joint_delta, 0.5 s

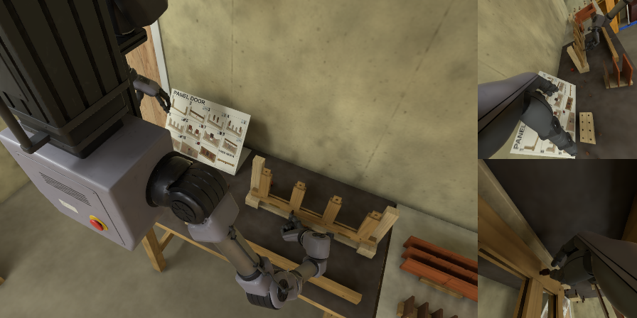R joints -6 33 57 -79 58 -84, 432 -368 66, 78 62 -9, -27 20 -94, 0, tips 15 40 125, 22 61 126, 5 43 75, -11 40 66, -27 37 60. L joints 22 41 107 -107 96 143, 440 260 374, 0 1 -100, -50 87 1, 96, tips 15 12 123, 26 -105 124, 5 -106 125, -16 -106 122, -40 -102 103. Torso joints 730. Base. Camera -253 -454 1141, 60 29 -74, 46 -89 2

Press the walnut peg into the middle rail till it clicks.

R536491469482510500500t501505497i499492498m500500499r500501499l500501500 L502499498499501499500 B500500500
